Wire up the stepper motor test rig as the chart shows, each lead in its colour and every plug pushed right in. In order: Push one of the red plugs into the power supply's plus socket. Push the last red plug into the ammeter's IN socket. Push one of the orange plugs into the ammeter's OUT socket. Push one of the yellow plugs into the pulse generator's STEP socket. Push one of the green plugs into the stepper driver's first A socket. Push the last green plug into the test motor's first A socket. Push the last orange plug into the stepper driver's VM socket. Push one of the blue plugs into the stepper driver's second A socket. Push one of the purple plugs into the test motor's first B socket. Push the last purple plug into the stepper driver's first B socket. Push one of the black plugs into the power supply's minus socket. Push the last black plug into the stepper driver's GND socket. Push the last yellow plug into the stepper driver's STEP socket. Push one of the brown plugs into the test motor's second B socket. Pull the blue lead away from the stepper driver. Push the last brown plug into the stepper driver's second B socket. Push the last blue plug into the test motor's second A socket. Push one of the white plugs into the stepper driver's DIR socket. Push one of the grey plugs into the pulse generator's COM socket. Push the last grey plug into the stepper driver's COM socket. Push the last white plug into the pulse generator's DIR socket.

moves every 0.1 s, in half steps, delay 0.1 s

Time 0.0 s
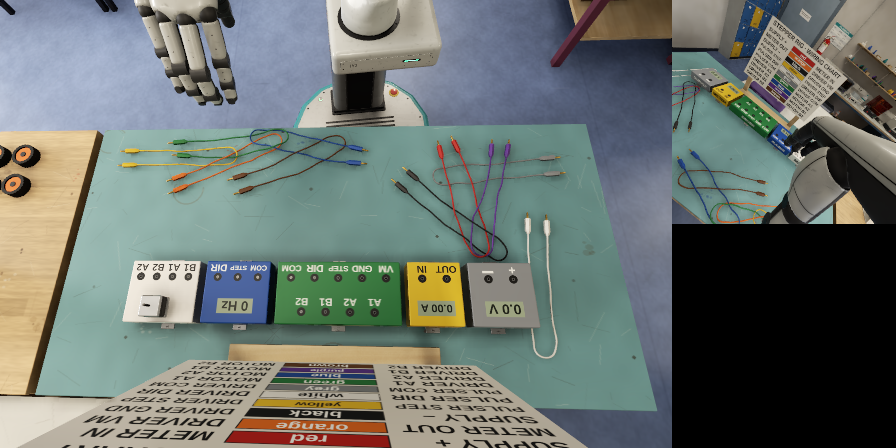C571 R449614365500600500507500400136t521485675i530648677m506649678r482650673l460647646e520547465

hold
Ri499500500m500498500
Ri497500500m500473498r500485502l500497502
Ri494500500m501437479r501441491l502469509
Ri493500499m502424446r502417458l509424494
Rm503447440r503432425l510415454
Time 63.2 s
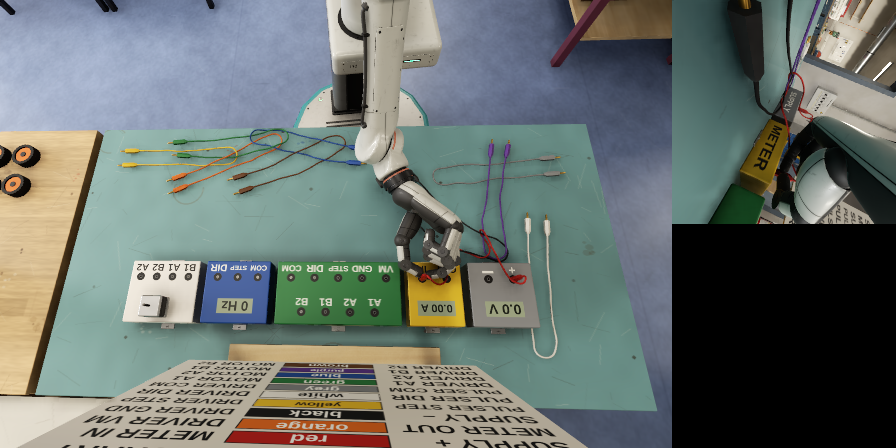C571 R538677278482527405598497481000t524553655i526577658m509562595r486559585l469558577e515569402

R498500502t501498499i500504499m499500507r500500504l500499502
Rt500496499i499508499m499500507r500501505l500499502
Rt500495500i499508500m500500507r500501504l500499502
R500496510i499505500r500500503l500500502
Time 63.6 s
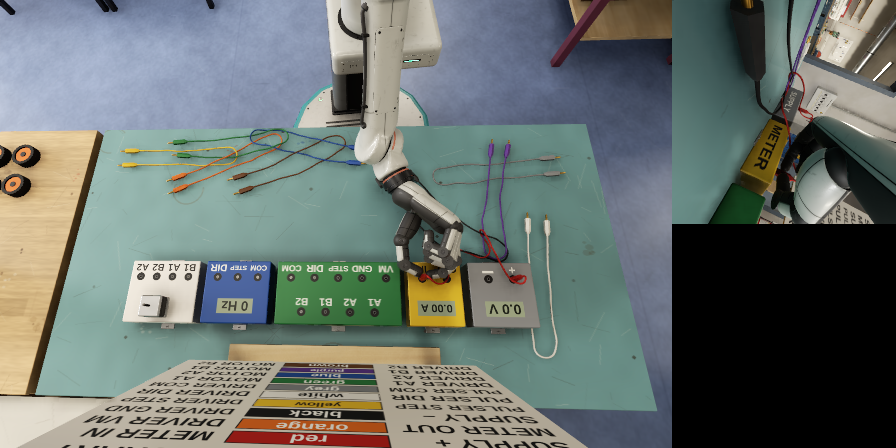C571 R537677278482527405598497481001t524550654i526583657m509562602r486559589l469556579e515570402

R503492519l500500502
R506484527r500499502l500500502
R505476531l501500502
R506470537502500500500r500499501l501500502
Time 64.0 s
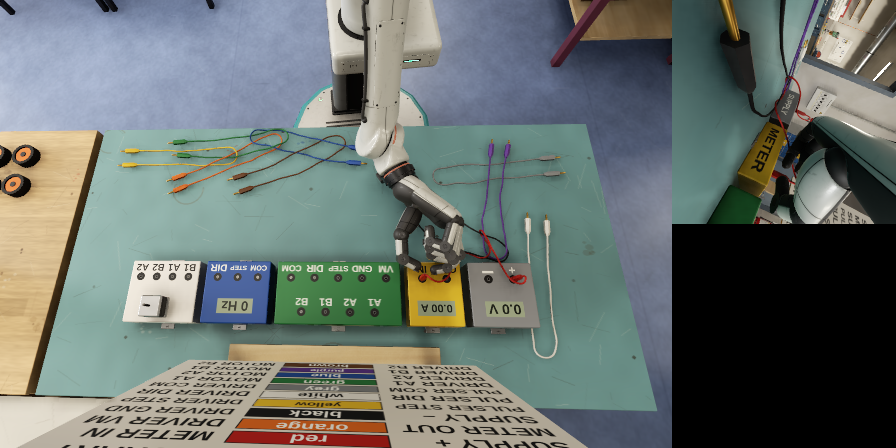C571 R538675283482527405598497481005t524547655i525586657m509562605r486559592l469556582e516566406

R508464538506500499500r500499501l501500502
R508458538511500498500r500499501l500499502
R506456537515500496500
R504456539517500497500
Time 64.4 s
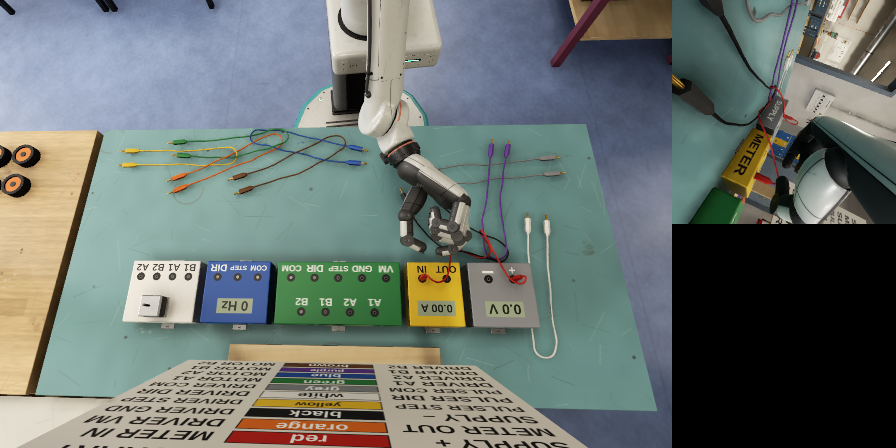C571 R540668291483532407598497481005t524547655i525586657m509562605r486558594l470555584e516558419

R502456539519500497500
R502456537519500497500
R504462537517502497500
R505470531513502496500
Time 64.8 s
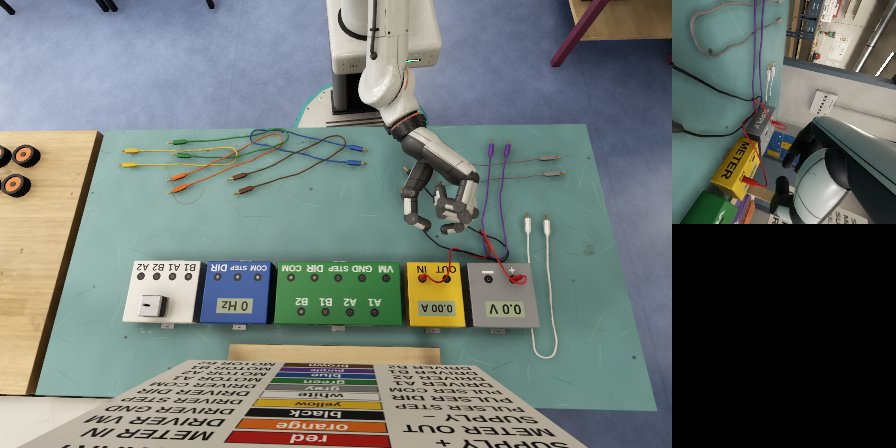C571 R541659300484544412598498481005t524547655i525586657m509562605r486557594l470555585e516551434

R506476527511500498500
R505482521
R504486515504500499500
hold
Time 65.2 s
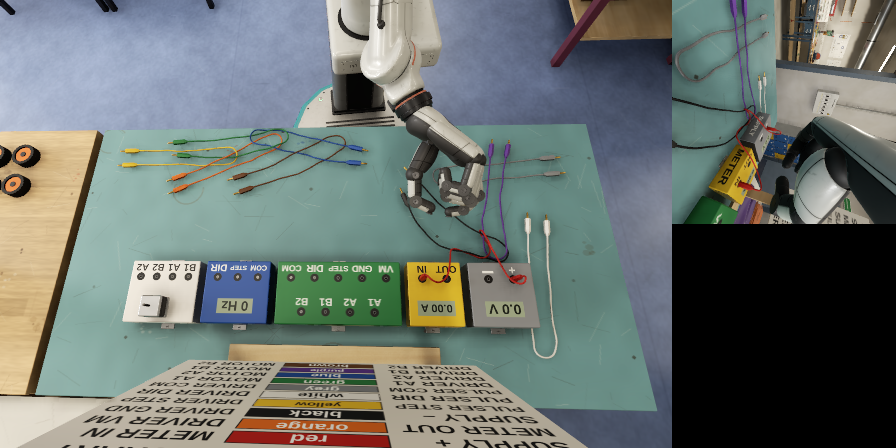C571 R542655305484550415598498480005t524547655i525586657m509562605r486557594l470555585e516549442

R500498502
hold
hold
B500499500
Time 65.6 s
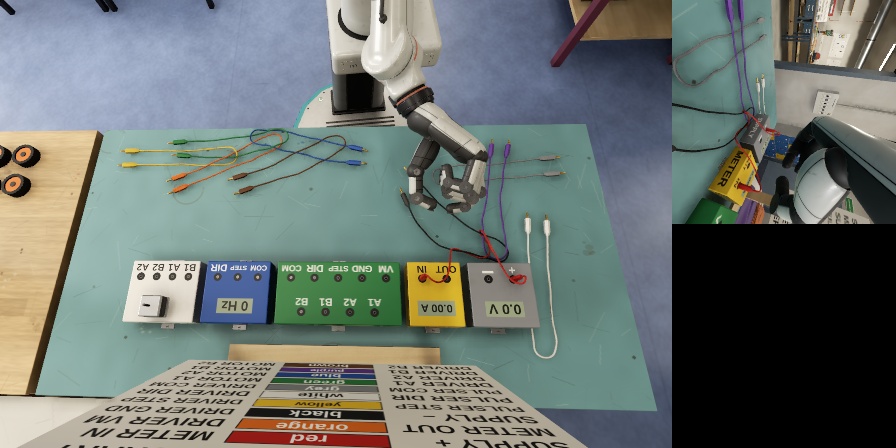C571 R543655306484551415598498480005t524547655i525586657m509562605r486557594l470555585e516549442

B500491500
B500477500
B500462500
B500452500
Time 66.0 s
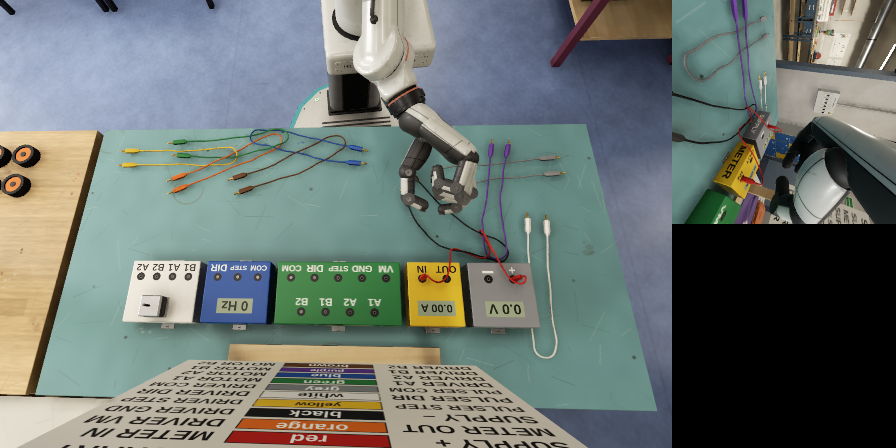C571 R534655305484551415598498480005t524547655i525586657m509562605r486557594l470555585e507549441

B500448500
R500498502 B500449500
B500455500
B500467500
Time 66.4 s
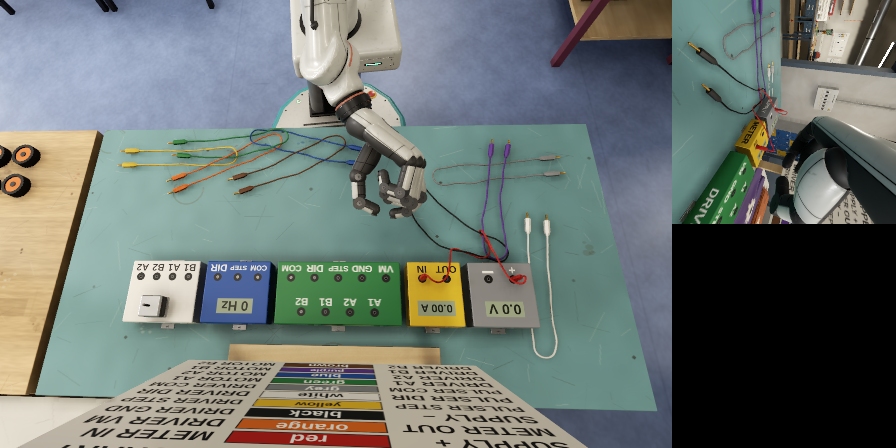C571 R511655303484551415598497480005t524547655i525586657m509562605r486557594l470555585e485549440

B500483500
hold
hold
hold
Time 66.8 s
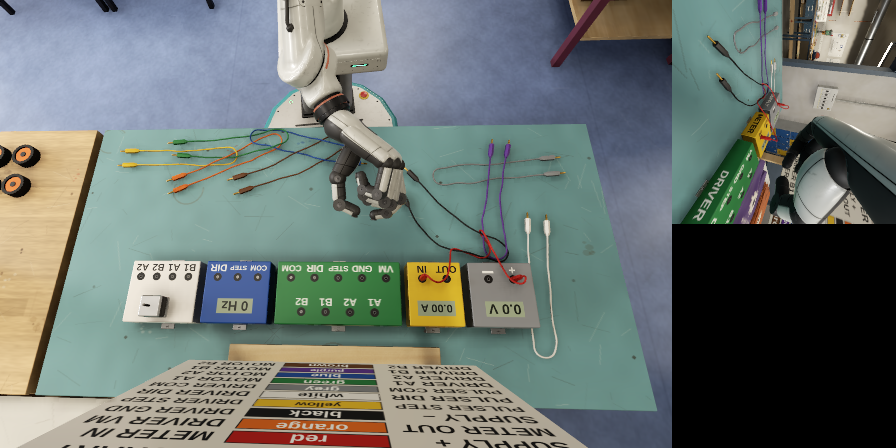C571 R508655303484551415598497480005t524547655i525586657m509562605r486557594l470555585e481549439

hold
hold
hold
R496500499502502498500
R488504498505506497500
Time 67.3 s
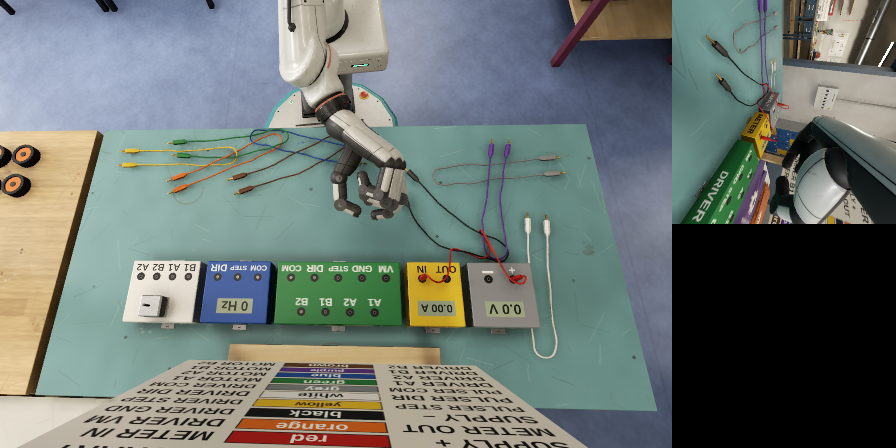C571 R507655303484551416598497480005t524547655i525586657m509562605r486557594l470555585e481549439

R480508497507510495500
R477510494512514492500
R469514493514520490500
R463518492516524489500
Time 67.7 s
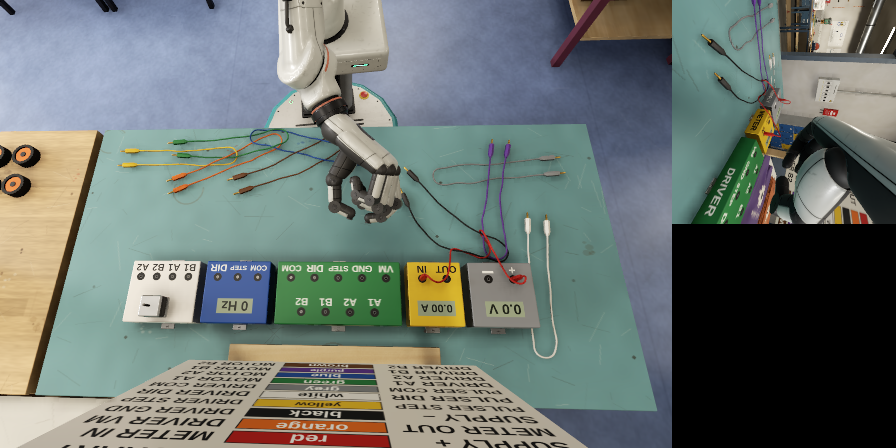C571 R503657302479558421596494471005t524547655i525586657m509562605r486557594l470555585e480550438

R457518493518528487500
R449518491521532483500
R444522493521536481500
R440522494521542481500
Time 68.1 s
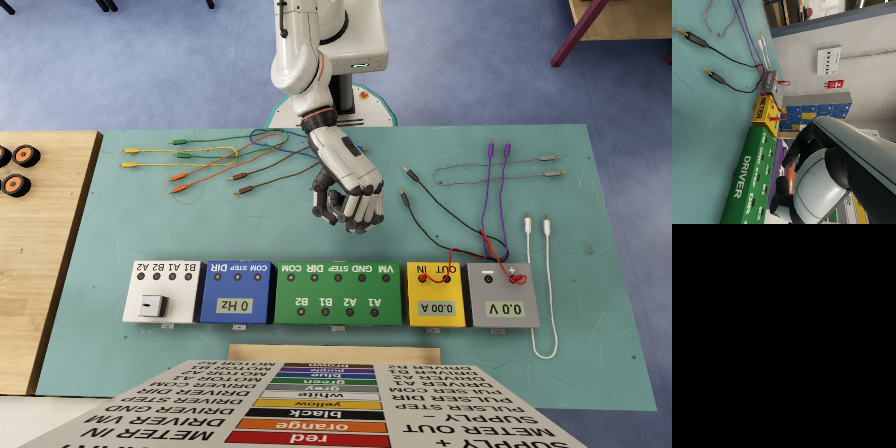C571 R492663301471572437586490449005t524547655i525586657m509562605r486557594l470555585e480550435

R436522497522548479500
R431520499520550477500
R427520502520554477500
R425516502520560477500
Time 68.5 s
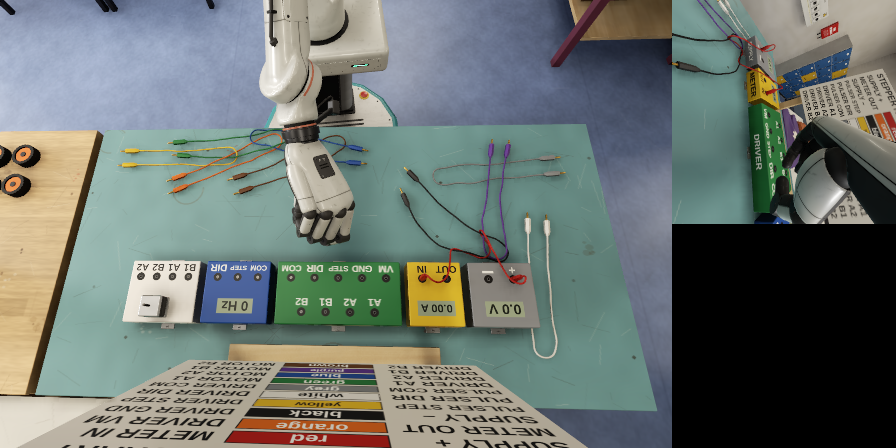C571 R477670301467586462559488420005t524547655i525586657m509562605r486557594l470555585e479552431

R422514505518564477500
R417510508514568476500
R415506510512572476500
R415504510508576477500
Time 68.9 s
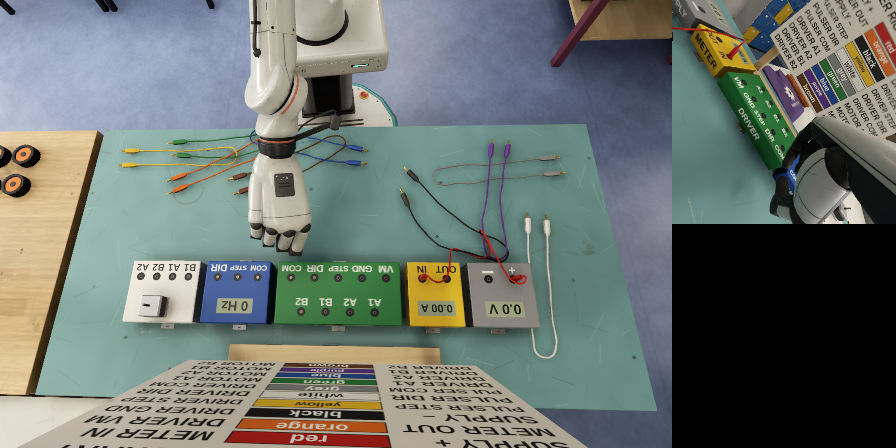C571 R461675305473596490511493401005t524547655i525586657m509562605r486557594l470555585e477553426

R418502515505576481500
R418500519503578482500
R417500521501582484500
R419500523498582488500
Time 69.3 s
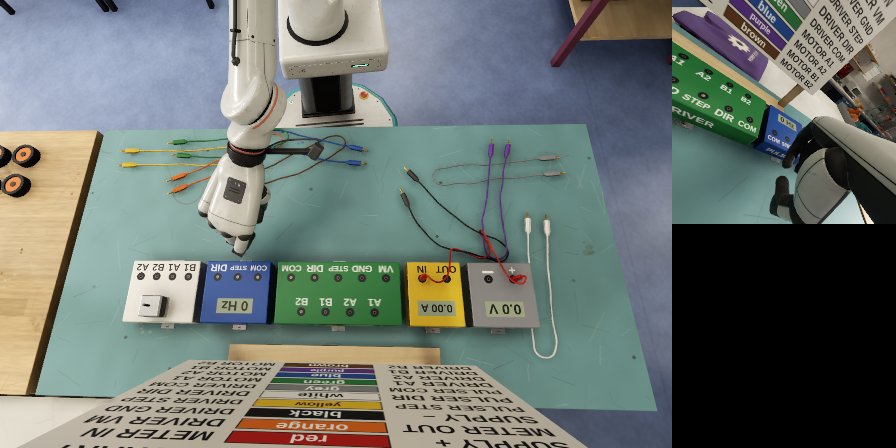C571 R444677308491599505452500412005t524547655i525586657m509562605r486557594l470555585e474555422

R423498525498582489500
R426494530495582493500
R430492533492580497500
R431492535492580499500
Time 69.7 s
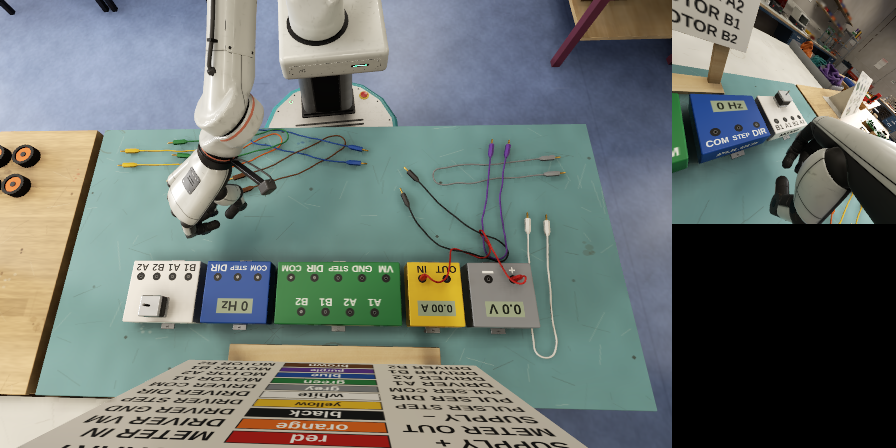C571 R428676314504600503410504457005t524547655i525586657m509562605r486557594l470555585e471557418

R435492536492578501500
R439490536491574505500
R445488539491572507500
R451486540491568507500
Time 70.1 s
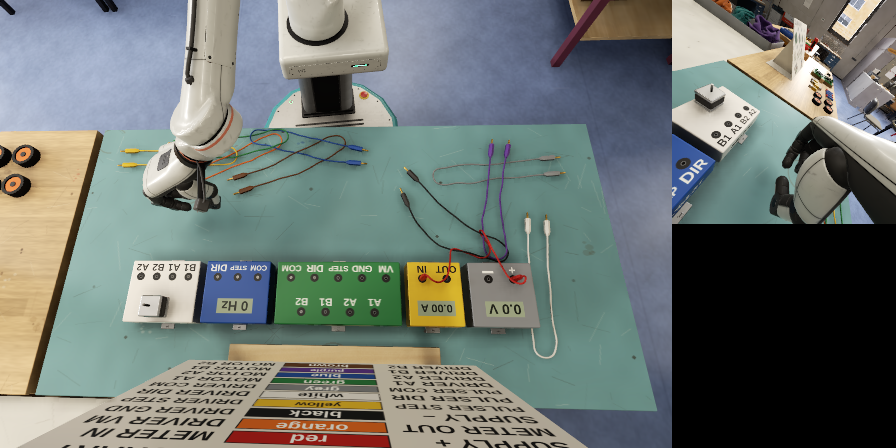C571 R413674321502600492401504515005t524547655i525586657m509562605r486557594l470555585e468560414

R455486541490566509500
R461488540490560509500
R467488539492556511500
R471488538494552511500
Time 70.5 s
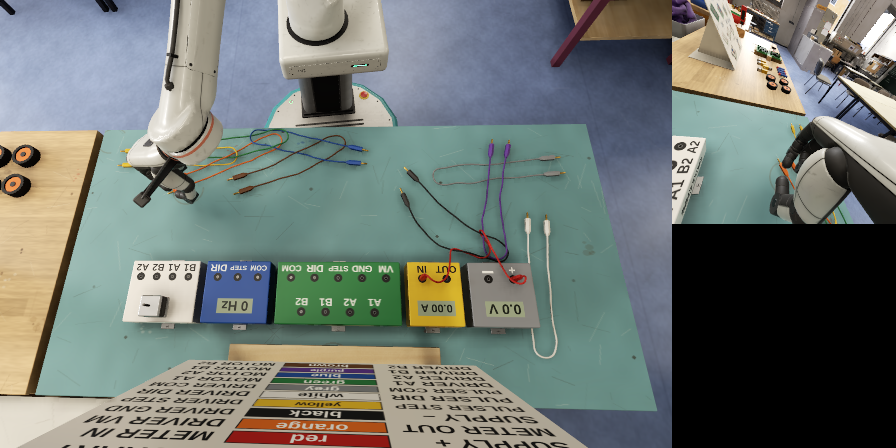C571 R403671329491598484419502559005t524547655i525586657m509562605r486557594l470555585e466562412

R476488533494546509500
R481488529494540509500
R485492528497534508500
R490492523497528508500
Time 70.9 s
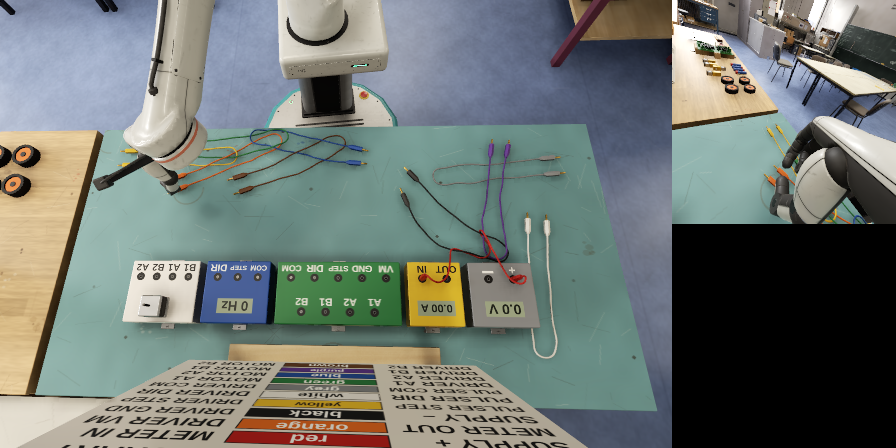C571 R397669336479596484444501583005t524547655i525586657m509562605r486557594l470555585e464563410

R493492519499522506500
R494494513499516504500
R496496510499510504500
hold
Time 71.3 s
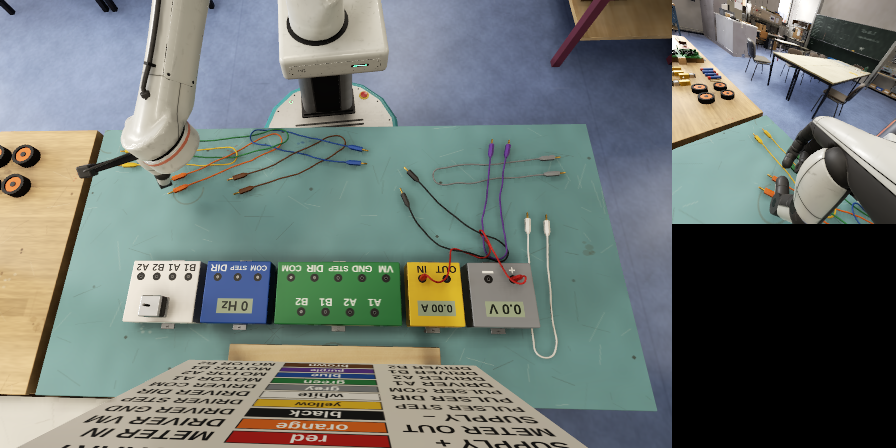C571 R395668339472595486457500590005t524547655i525586657m509562605r486557594l470555585e463564409

hold
hold
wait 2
R502500502
hold
